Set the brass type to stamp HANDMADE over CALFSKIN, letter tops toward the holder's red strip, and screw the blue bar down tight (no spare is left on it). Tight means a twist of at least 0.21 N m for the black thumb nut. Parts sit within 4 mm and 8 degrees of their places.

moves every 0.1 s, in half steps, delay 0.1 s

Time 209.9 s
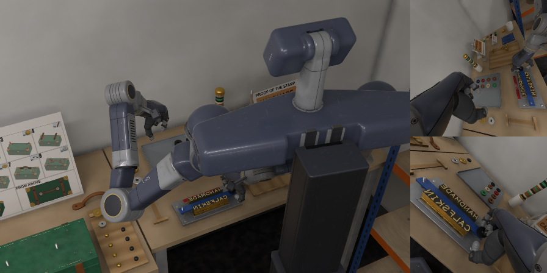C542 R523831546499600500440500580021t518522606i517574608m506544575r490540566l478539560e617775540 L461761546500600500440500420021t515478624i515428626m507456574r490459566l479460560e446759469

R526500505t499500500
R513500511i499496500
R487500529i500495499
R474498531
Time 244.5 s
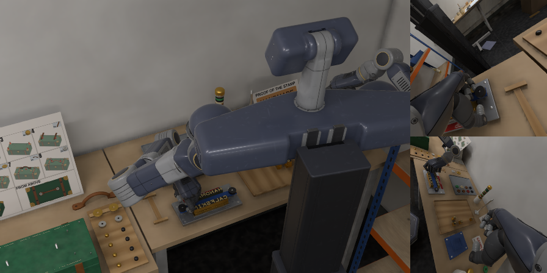C542 R607761584500600500409500541020t517522606i517571607m506544575r490540566l478539560e674737517 L481831531500600499440500580020t515477606i517427608m506457574r490460566l478461560e447759486

L478500484
L474500491
L483500488i500503499
L506500470i500504499
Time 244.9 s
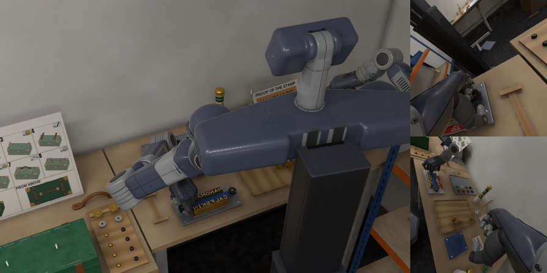C542 R607761583500600500409500541020t517522606i517571607m506544575r490540566l478539560e674737517 L478831528500600500440500580021t516478606i516426608m506457574r490460566l478461560e446759483

L526500465i500504499
L523500485i500501500
L515498505i500499500e500498517
L517500512
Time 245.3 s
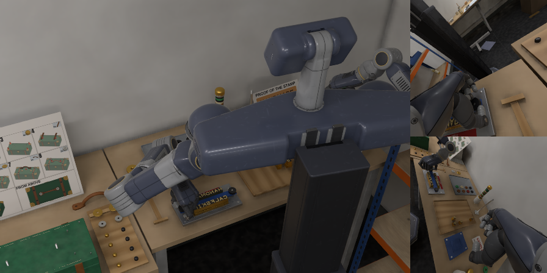C542 R607761584500600500409500541020t517522606i517571607m506544575r490540566l478539560e674737517 L480831524499600500440499580021t517479606i517430607m506457574r490460566l478461560e446760478

L522500510
L526500505
L522498504t497498499
L507498511t497497499
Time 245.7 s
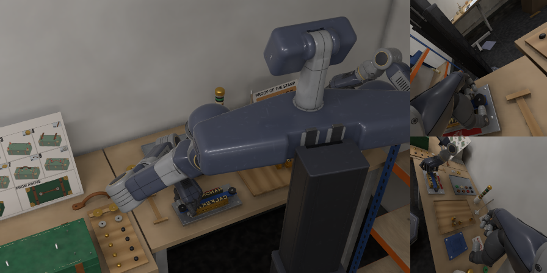C542 R607762584500600500409500541020t517522606i517571607m506544575r490540566l478539560e674737517 L483831526499600500440500580022t518479607i517428607m506457574r490460566l478461560e447760482

L489500513
L478500501t500499500
L480500491t501501500
L488500491
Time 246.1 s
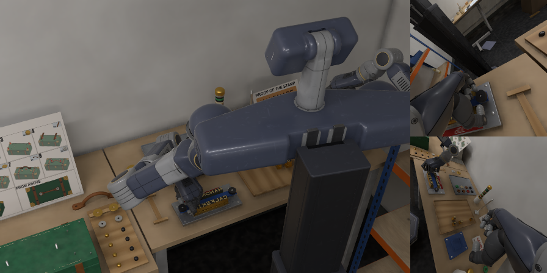C542 R607761584500600500409500541020t517522606i517571607m506544575r490540566l478539560e674737517 L482831528500600500441500580019t515477606i517428607m506457574r490460566l478461560e447760483

hold
hold
L509498505
L515498512501502498500
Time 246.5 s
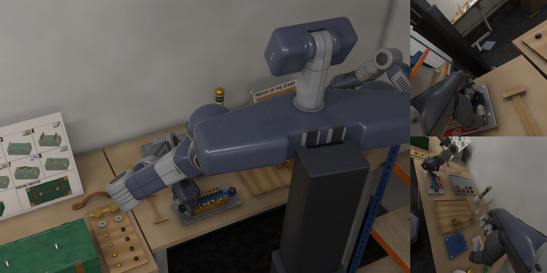C542 R607761584500600500409500541020t517522606i517571607m506544575r490540566l478539560e674737517 L481831527500600500440500580020t516478606i517428607m506457574r490460566l478461560e447759482

L506498519
L490500522
L485500505
L488500487
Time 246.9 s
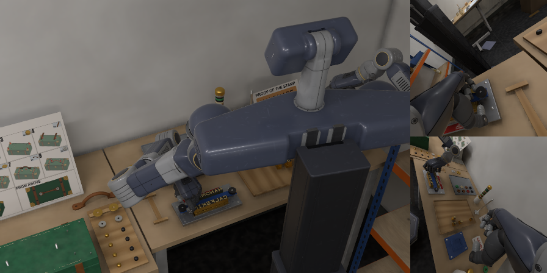C542 R607761584500600500409500541020t517522606i517571607m506544575r490540566l478539560e674737517 L481831531500600500441501581021t516478606i517428607m506457574r490460566l478461560e447760486

L483500481i500502500
L480500484i500503500
L476500489
L478500490
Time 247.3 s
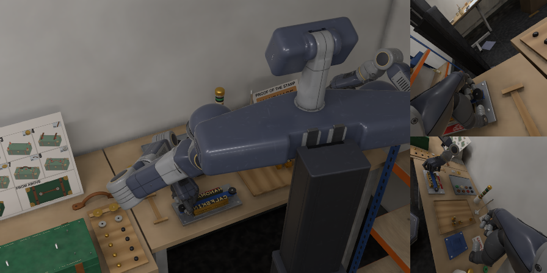C542 R607761584500600500409500541020t517522606i517571607m506544575r490540566l478539560e674737517 L479831529501600500441500581022t516478606i516426608m506457574r490460566l478461560e446759483

L498500476i501505499
L520500463i501505499
L523498477i500502499
L515498501i500499500
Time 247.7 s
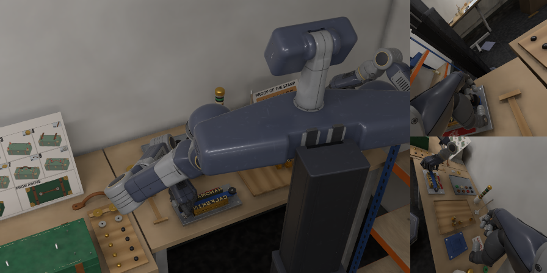C542 R607762584500600500409500541020t517522606i517571607m506544575r490540566l478539560e674737517 L479831524500600500441500581020t516478606i517430608m506457574r490460566l478461560e446760479

L515500512
L521500512t499498500e501500520
L525500507t498498500i500499500
L522498504
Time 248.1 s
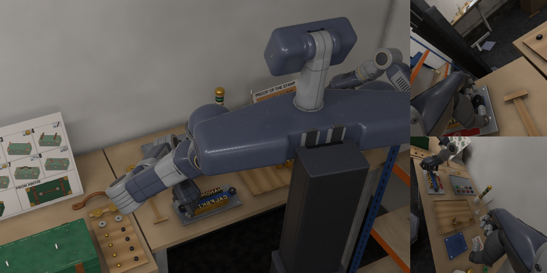C542 R607761584500600500409500541020t517522606i517571607m506544575r490540566l478539560e674737517 L482831526500600500441500581021t518479607i517429608m506457574r490460566l478461560e447760481

L501498520
L480500533
L476500519
L485500495
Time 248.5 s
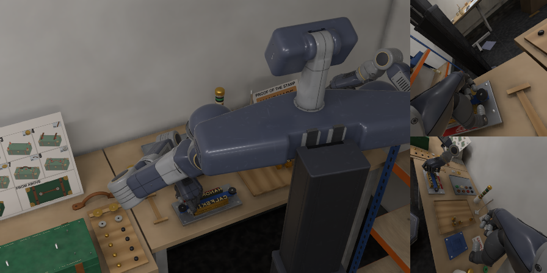C542 R607761583500600500409500541020t517522606i517571607m506544575r490540566l478539560e674737517 L482831530500600500441500581020t516477607i517428608m506457574r490460566l478461560e447760486

L485500484
L480500484t500501500i500502500
L474500489
L476500489i500504499
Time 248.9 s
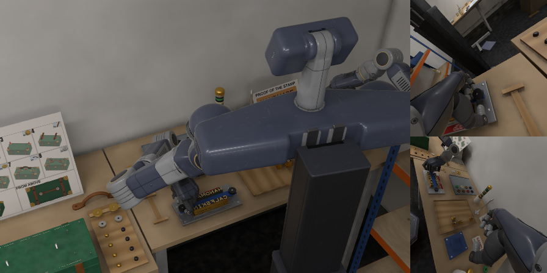C542 R607762584500600500409500541020t517522606i517571607m506544575r490540566l478539560e674737517 L479831529501600500441500581021t516477606i516426608m506457574r490460566l478461560e447759483

L498500476i501505499
L522500463
L525498477i500501500
L515498501i500499500
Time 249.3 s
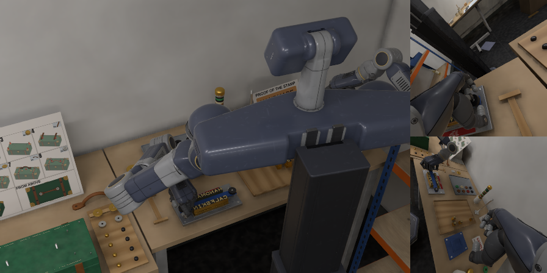C542 R607762584500600500409500541020t517522606i517571607m506544575r490540566l478539560e674737517 L479831524500600500441500581020t516478606i517430608m506457574r490460566l478461560e446760479

L515500512t500498499
L521500512
L523500506
L522498504t498497499
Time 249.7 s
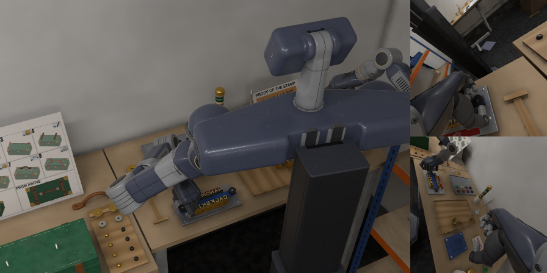C542 R607761584500600500409500541020t517522606i517571607m506544575r490540566l478539560e674737517 L482831526500600500441500581021t518479607i517429608m506457574r490460566l478461560e447761481

L501498520
L480498533t498497499
L476500519t499500500e493488521
L485500495t500501500
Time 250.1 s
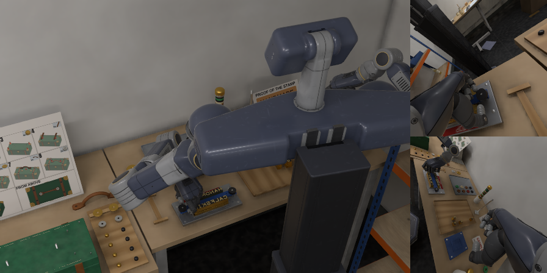C542 R607761583500600500409500541020t517522606i517571607m506544575r490540566l478539560e674737517 L482831530500600500441500581019t516477606i517429608m506457574r490460566l478461560e448761485

L485500484
L478500484
L474500489
L477500492
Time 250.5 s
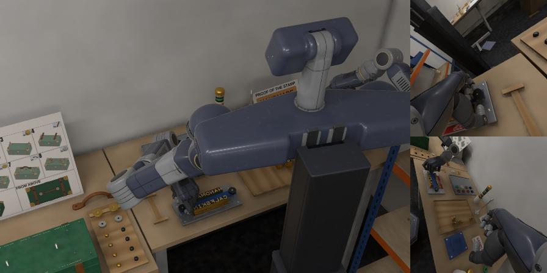C542 R607762584500600500409500541020t517522606i517571607m506544575r490540566l478539560e674737517 L479831529501600500441500581021t516477606i516426608m506457574r490460566l478461560e446759483

L498500476i501504499
L521500461i501505499
L525500477i500502500
L516500502i499500500
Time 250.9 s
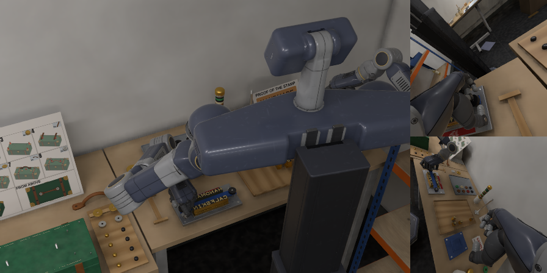C542 R607762584500600500409500541020t517522606i517571607m506544575r490540566l478539560e674737517 L479831524500600500441500581020t516478606i517429607m506457574r490460566l478461560e446760478

L517500512
L521498512t498499500i500499500
L525498507i500499500
L522500504t497498500
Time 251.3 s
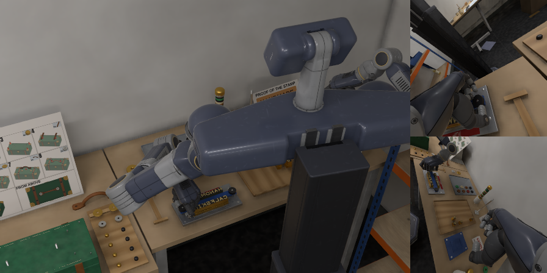C542 R607761584500600500409500541020t517522606i517571607m506544575r490540566l478539560e674737517 L482831526500600500441500581021t518479607i517429608m506457574r490460566l478461560e447761481

L501500520
L479498535
L475498521t500499500
L485500495t501500500
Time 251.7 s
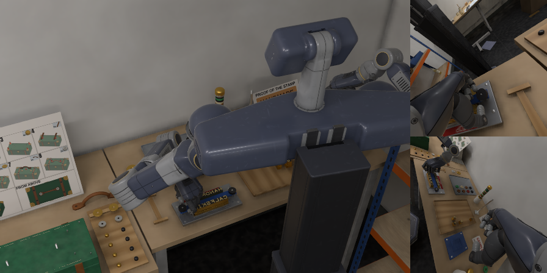C542 R607761583500600500409500541020t517522606i517571607m506544575r490540566l478539560e674737517 L482831530500600500441500581020t516477607i517428608m506457574r490460566l478461560e448761485

L485502482
L481500482
L476500489i500503500
L477500492
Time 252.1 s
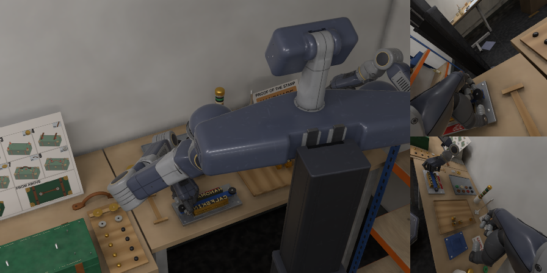C542 R607762584500600500409500541020t517522606i517571607m506544575r490540566l478539560e674737517 L479831529500600500441500581021t516477607i516426608m506457574r490460566l478461560e447760483

L498500476i501505499e494496481
L522500461e498502470
L525500477i500502499
L516498502i500499500
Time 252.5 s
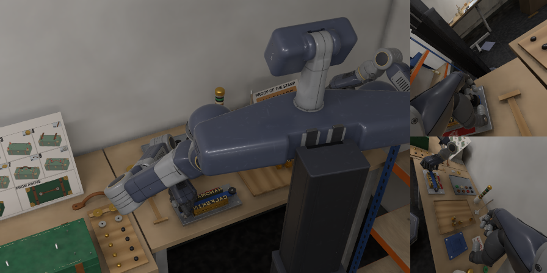C542 R607762584500600500409500541020t517522606i517571607m506544575r490540566l478539560e674738517 L479831524500600500441500581019t517478607i517430608m506457574r490460566l478461560e446760478

L515500512
L521500514
L525500507t497498499
L525500502
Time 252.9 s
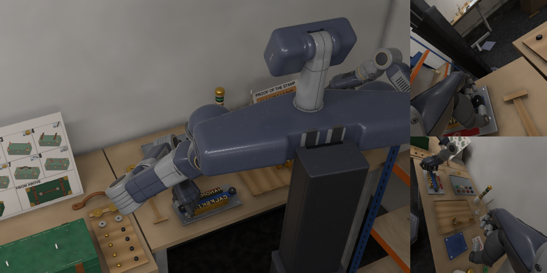C542 R607761584500600500409500541020t517522606i517571607m506544575r490540566l478539560e674737517 L482831526500600500441500581021t519479607i517429608m506457574r490460566l478461560e447761481

L510498508
L493498514
L479500505
L477500492t501500500
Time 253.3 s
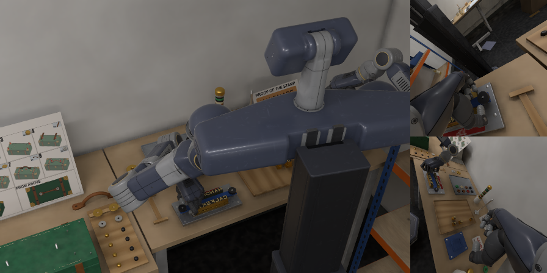C542 R607761584500600500409500541020t517522606i517571607m506544575r490540566l478539560e674737517 L483831528500600500441500581019t516477606i517429608m506457574r490460566l478461560e448761483

L487500489t501501500
L496500494
hold
hold
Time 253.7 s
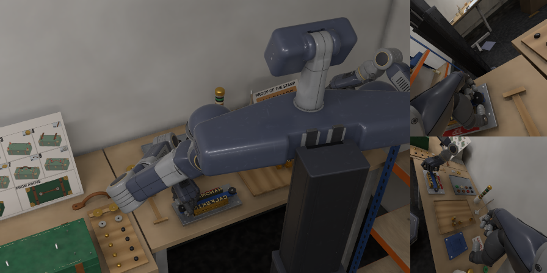C542 R607761584500600500409500541020t517522606i517571607m506544575r490540566l478539560e674738517 L480831527500600500441500581020t517478606i517429608m506457574r490460566l478461560e447760482

L511498506
L516498514501498503500
L506500519
L489500519
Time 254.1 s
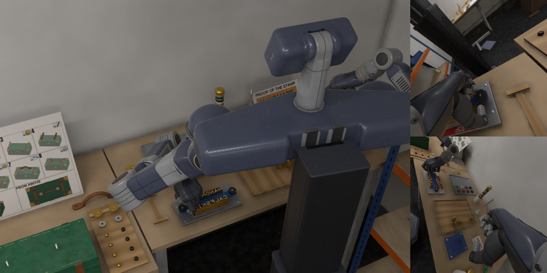C542 R607761584500600500409500541020t517522606i517571607m506544575r490540566l478539560e674737517 L482831529499600500441499580020t517478606i517429608m506457574r490460566l478461560e448761483

L485498505
L489500490
L485502482
L479500482
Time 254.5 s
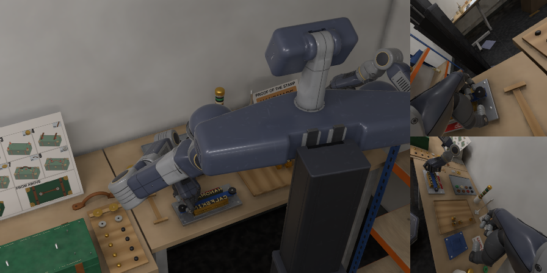C542 R607762584500600500409500541020t517522606i517571607m506544575r490540566l478539560e674737517 L480831530499600500440499580021t517478606i516426608m506457574r490460566l478461560e447760485

L474500489
L477500492i501504499
L500500477
L522500461i501506498e500502470
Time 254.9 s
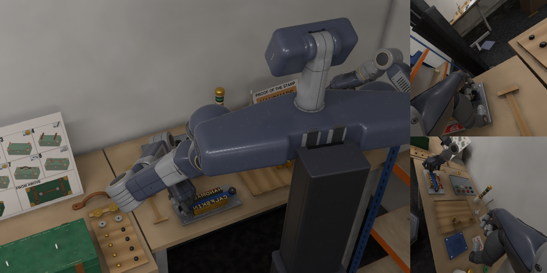C542 R607761584500600500409500541020t517522606i517571607m506544575r490540566l478539560e674738517 L477831527499600500440499580022t517478606i517426608m506457574r490460566l478461560e447760482

L523500477i500502499
L515498501i500499500
L515500512
L521500514t498498500
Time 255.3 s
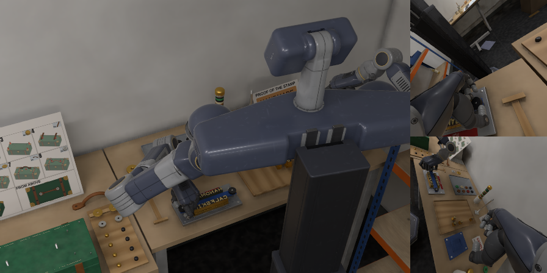C542 R607761584500600500409500541020t517522606i517571607m506544575r490540566l478539560e674737517 L480831525499600500440499580021t519479607i517430607m506457574r490460566l478461560e447760479

L525500507
L522498504t497498499
L500498519
L477498534t498498499
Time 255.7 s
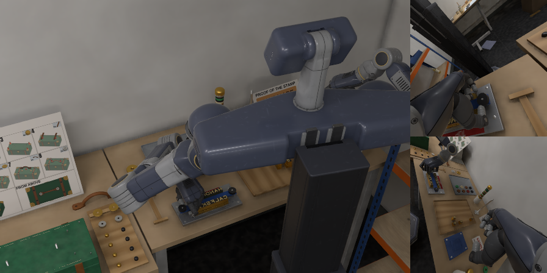C542 R607762584500600500409500541020t517522606i517571607m506544575r490540566l478539560e674737517 L484831527499600500440499580021t517478607i517429607m506457574r490460566l478461560e448761481

L475498521t500499500
L485500495t501500500
L485502482i500502500
L481500482500500500500
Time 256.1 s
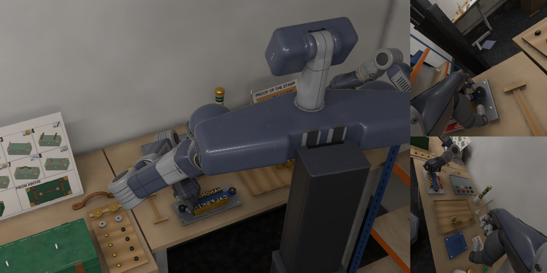C542 R607762584500600500409500541020t517522606i517571607m506544575r490540566l478539560e674737517 L480831530500600500440499580021t516477606i516426608m506457574r490460566l478461560e448760485

L476500489i500503500
L477500492
L498500476i501505499
L521500461
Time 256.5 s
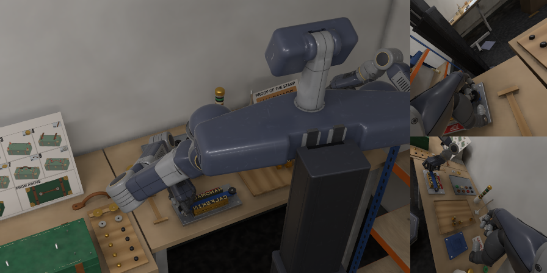C542 R607761584500600500409500541020t517522606i517571607m506544575r490540566l478539560e674737517 L477831527500600500440500580021t517478606i516426608m506457574r490460566l478461560e447760482

L525500477i500502499
L516500502i500499500
L517500512
L521500514t497499500
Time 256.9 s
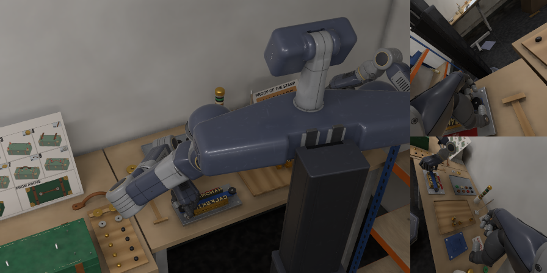C542 R607761583500600500409500541020t517522606i517571607m506544575r490540566l478539560e674737517 L480831525499600500440499580021t519479606i517429607m506457574r490460566l478461560e447761478

L525498507
L522498504t496498500
L501500520
L480500533t498497499e495488538
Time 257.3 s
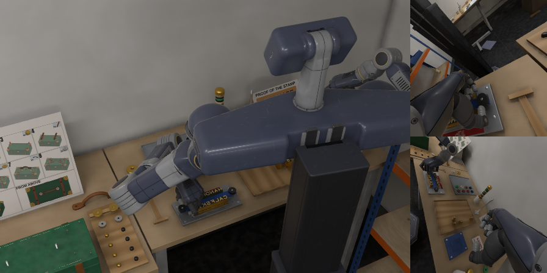C542 R607762584500600500409500541020t517522606i517571607m506544575r490540566l478539560e674737517 L484831527500600500440500580021t516479607i517429608m506457574r490460566l478461560e448762481

L476498519t501500499
L484498496
L485500484
L481500482
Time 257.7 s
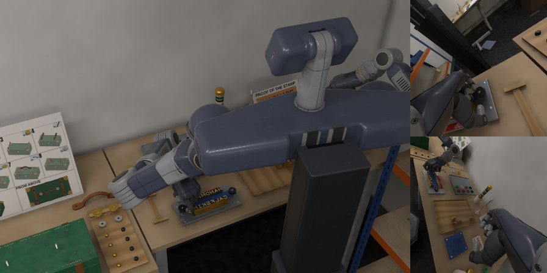C542 R607762584500600500409500541020t517522606i517571607m506544575r490540566l478539560e674737517 L480831530500600500440500580021t516478606i516426608m506457574r490460566l478461560e447760485

L476500489
L477500492i500504499
L498500476i501505499
L522500461i501506498
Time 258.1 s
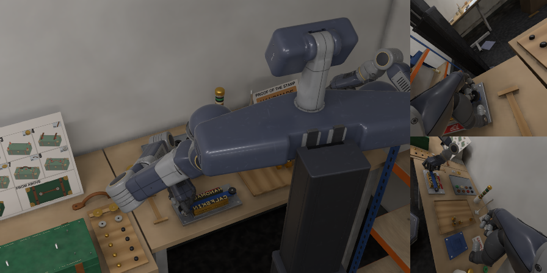C542 R607761584500600500409500541020t517522606i517571607m506544575r490540566l478539560e674737517 L477831527500600500440500580021t517478606i516426608m506457574r490460566l478461560e447760482

L525500477i500502499
L516500502i500499500
L515500512t499498500
L521500512t497498500
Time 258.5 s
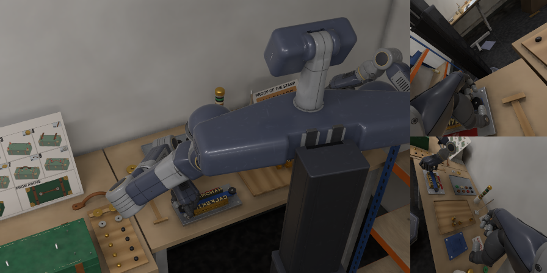C542 R607761584500600500409500541020t517522606i517571607m506544575r490540566l478539560e674737517 L480831525499600500440499580021t519479606i517430607m506457574r490460566l478461560e447761478

L525500507
L521500506
L501498520t497497499
L480498533
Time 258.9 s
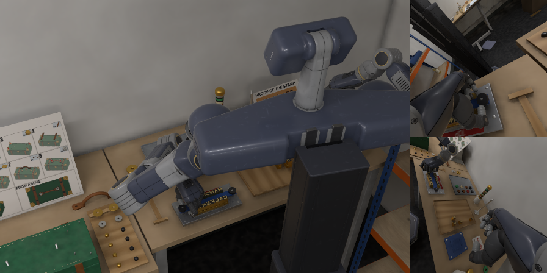C542 R607762584500600500409500541020t517522606i517571607m506544575r490540566l478539560e674737517 L484831527500600500440500580021t517478607i517429607m506457574r490460566l478461560e448762481

L476500519t500500499
L485500495t501501500
L485500484
L480500484
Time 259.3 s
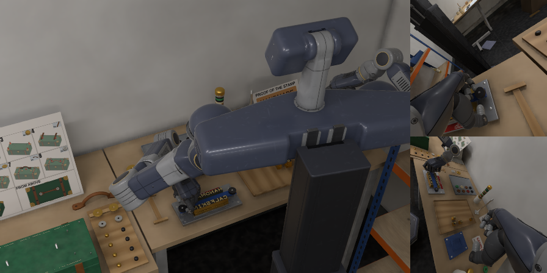C542 R607762584500600500409500541020t517522606i517571607m506544575r490540566l478539560e674737517 L480831530500600500440500580021t516477606i516427608m506457574r490460566l478461560e448761484

L476500489
L477500492
L498500476i500505499e494496481
L520500463i501506499
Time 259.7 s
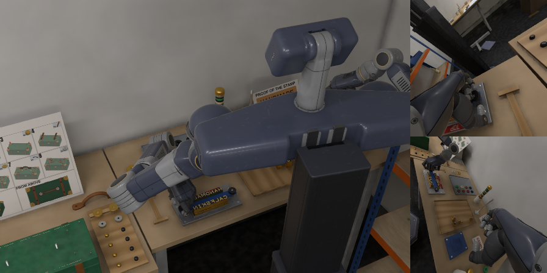C542 R607761584500600500409500541020t517522606i517571607m506544575r490540566l478539560e674737517 L477831527500600500440499580021t516478606i516426608m506457574r490460566l478461560e447761481

L523500477i500502500
L516500502i500499500
L517500512
L521500512
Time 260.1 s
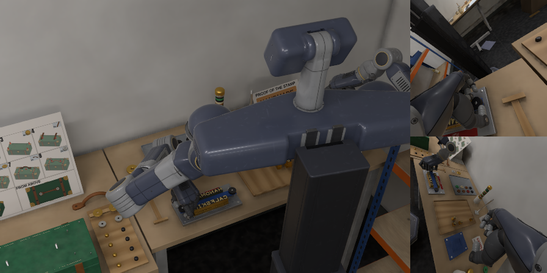C542 R607761584500600500409500541020t517522606i517571607m506544575r490540566l478539560e674737517 L480831525499600500440499580021t519479607i517429607m506457574r490460566l478461560e447761478

L523500506t497498499
L523498502
L510498508t497497499
L495498513
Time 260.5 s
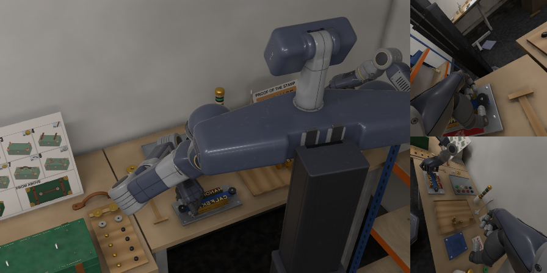C542 R607762584500600500409500541020t517522606i517571607m506544575r490540566l478539560e674737517 L484831527499600500440500580021t517479607i517429607m506457574r490460566l478461560e448762481

L481498506
L477500492t501501500
L484500490
L496500494
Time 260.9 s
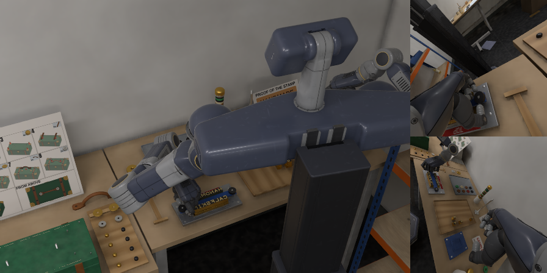C542 R607761584500600500409500541020t517522606i517571607m506544575r490540566l478539560e674737517 L481831527500600500440500580019t516477606i517429607m506457574r490460566l478461560e448761482

hold
hold
L501488498
L499476497500498500500
L497470497500490500500
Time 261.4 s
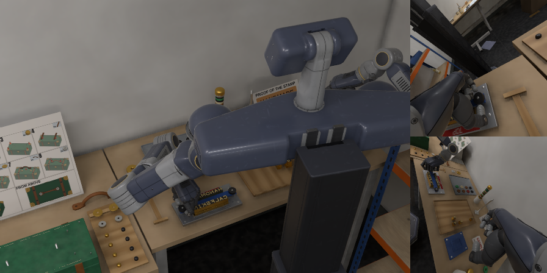C542 R607762584500600500409500541020t517522606i517571607m506544575r490540566l478539560e674737517 L481830527500600500440500580020t516478606i517429607m506457574r490460566l478461560e448761481

L497468497500482500500
L497466497500478500500
L499468496501478498500
L499482496501486498500
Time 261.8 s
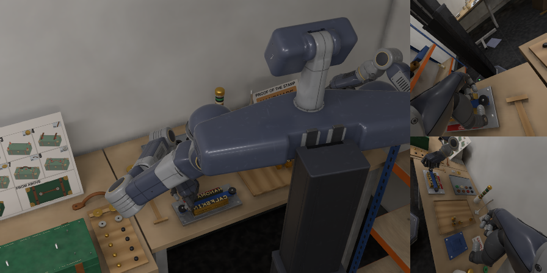C542 R607761584500600500409500541020t517522606i517571607m506544575r490540566l478539560e674737517 L480823527499600500432500573020t516478606i517429607m506457574r490460566l478461560e447760477

hold
hold
hold
L501498498
Lt501501501i500499502
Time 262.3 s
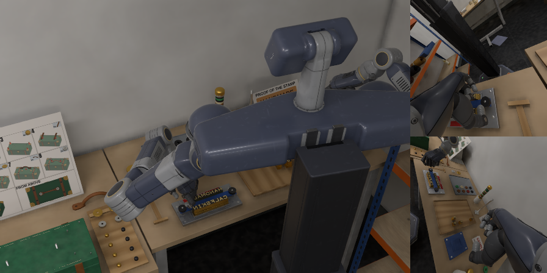C542 R607762584500600500409500541020t517522606i517571607m506544575r490540566l478539560e674737517 L480821527500600500427500569020t516478606i517429607m506457574r490460566l478461560e447761475

Lt501505509i498492511
Lt503517517i498479517
Lt500527516i499473514
Lt499528508i500478506
Lt497518501
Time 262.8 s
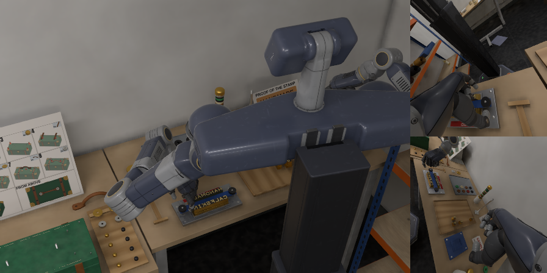C542 R607761584500600500409500541020t517522606i517571607m506544575r490540566l478539560e674737517 L480821527500600500427500569046t519493622i514408624m506457574r490460566l478461560e447761475

Li501494499
Lt498503499i500497499
hold
hold
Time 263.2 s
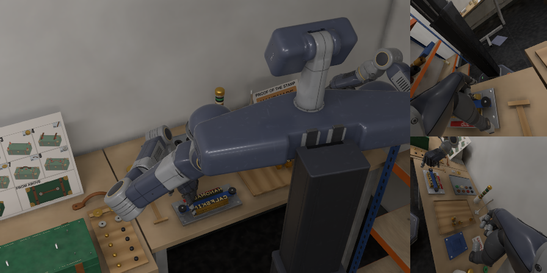C542 R607761584500600500409500541020t517522606i517571607m506544575r490540566l478539560e674737517 L480821527500600500427500569070t515511623i515396624m506457574r490460566l478461560e447761475

Lt500501500
hold
Lt500498501i500501501
L500502500500494500500t500485501i500509501
L500502500498486499500t500489501i500511501
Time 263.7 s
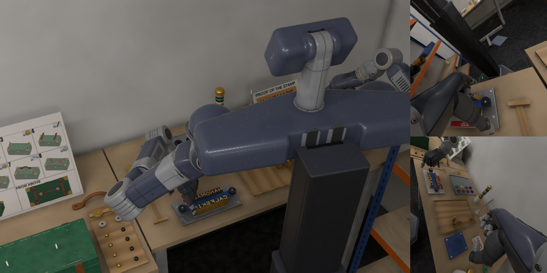C542 R607761584500600500409500541020t517522606i517571607m506544575r490540566l478539560e674737517 L480821527500600500427500568070t515511623i515397624m506457574r490460566l478461560e447761475

L500502500498482499500t500489500i500514500
L500504500499480497500t500489500i500513500e502502488
L498504499499480497500t500487500i500513500
L498504499498480499500t500487500i500514500
